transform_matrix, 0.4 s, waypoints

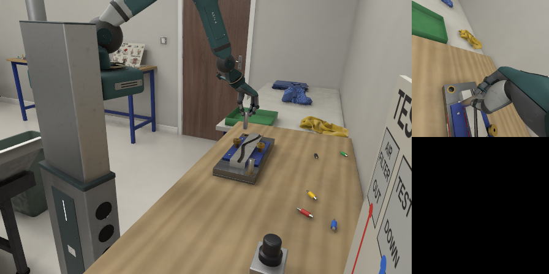R 498 -317 156, -1 0 -100, 80 -60 -1, 11, tips 16 33 124, 21 59 125, 5 59 126. Base. Camera -550 -836 490, 77 53 -36, 58 -81 4
matrix: 0.603 0.797 -0.007 0.498 0.798 -0.603 0.000 -0.317 -0.005 -0.005 -1.000 0.156; gripper: 0.011; thumb: 0.016 0.033 0.124; index: 0.021 0.059 0.125; middle: 0.005 0.059 0.126
base: 0.000 0.000 0.000

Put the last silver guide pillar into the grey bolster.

matrix: 0.543 0.840 -0.008 0.547 0.840 -0.543 0.000 -0.298 -0.004 -0.007 -1.000 0.131; gripper: 0.000; thumb: 0.016 0.051 0.118; index: 0.020 0.050 0.121; middle: 0.004 0.052 0.123
